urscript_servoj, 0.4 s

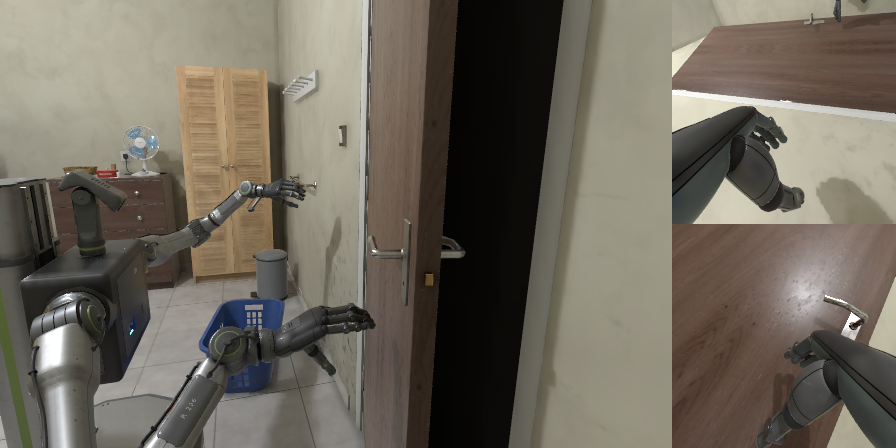R joints 20 65 131 15 -55 55, 658 -431 786, 82 -1 -57, 57 0 82, 114, tips 18 -13 147, 25 124 148, 5 125 149, -15 125 145, -33 123 122. L joints 42 77 92 111 -44 -68, 711 485 958, 90 -11 -42, -15 83 -53, 76, tips 17 -9 148, 25 -103 149, 5 -102 149, -15 -103 145, -32 -105 130. Torso joints 294. Camera 442 -1113 1209, 26 94 -21, 96 -27 0
servoj([0.3444, 1.1314, 2.2913, 0.2610, -0.9617, 0.9516]) # right
rq_move(0) # right
set_thumb([0.018, -0.013, 0.147]) # right
set_index([0.025, 0.124, 0.148]) # right
set_middle([0.005, 0.125, 0.149]) # right
set_ring([-0.015, 0.125, 0.145]) # right
set_little([-0.033, 0.123, 0.122]) # right
servoj([0.7341, 1.3465, 1.6086, 1.9420, -0.7656, -1.1829]) # left
rq_move(86) # left
set_thumb([0.017, -0.009, 0.148]) # left
set_index([0.025, -0.103, 0.149]) # left
set_middle([0.005, -0.102, 0.149]) # left
set_ring([-0.015, -0.103, 0.145]) # left
set_little([-0.032, -0.105, 0.130]) # left
set_torso([0.294])

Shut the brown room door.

servoj([0.3996, 1.0667, 2.1939, 0.2966, -0.9250, 0.8467]) # right
servoj([0.8206, 1.3055, 1.5790, 1.9187, -0.7702, -1.1614]) # left
set_thumb([0.018, -0.009, 0.148]) # left
set_ring([-0.014, -0.104, 0.145]) # left
set_little([-0.033, -0.106, 0.130]) # left
